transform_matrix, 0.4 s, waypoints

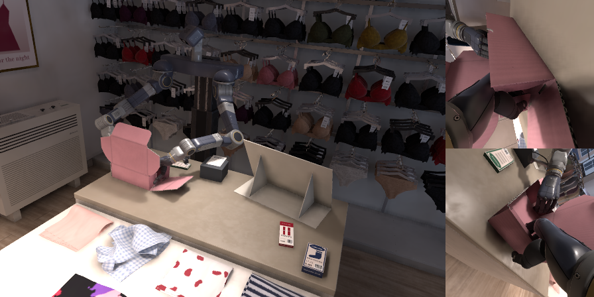R 621 -96 32, 27 1 -96, -11 99 -2, 34, tips 16 27 123, 21 75 125, 4 76 125, -13 70 122, -28 72 109. L 645 120 23, 74 4 -68, -5 100 0, 0, tips 16 -32 122, 21 -44 124, 4 -44 123, -11 -43 120, -28 -49 110. Base. Camera 1717 939 820, -84 -36 -41, -42 90 7
right matrix: -0.956 -0.107 0.274 0.621 -0.108 0.994 0.013 -0.096 -0.273 -0.017 -0.962 0.032; gripper: 0.034; thumb: 0.016 0.027 0.123; index: 0.021 0.075 0.125; middle: 0.004 0.076 0.125; ring: -0.013 0.070 0.122; little: -0.028 0.072 0.109
left matrix: -0.675 -0.055 0.736 0.645 -0.039 0.998 0.039 0.120 -0.737 -0.002 -0.676 0.023; gripper: 0.000; thumb: 0.016 -0.032 0.122; index: 0.021 -0.044 0.124; middle: 0.004 -0.044 0.123; ring: -0.011 -0.043 0.120; little: -0.028 -0.049 0.110
base: 0.000 0.000 0.000

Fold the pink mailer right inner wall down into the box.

right matrix: -0.955 -0.110 0.274 0.622 -0.113 0.994 0.004 -0.101 -0.273 -0.027 -0.962 0.031; gripper: 0.011; thumb: 0.017 0.036 0.121; index: 0.021 0.059 0.123; middle: 0.004 0.071 0.124; ring: -0.013 0.067 0.122; little: -0.028 0.069 0.109
left matrix: -0.676 -0.050 0.735 0.644 -0.034 0.999 0.036 0.120 -0.736 -0.001 -0.677 0.018; thumb: 0.019 -0.053 0.114; index: 0.018 -0.027 0.114; middle: 0.005 -0.040 0.121
base: 0.000 0.000 0.001
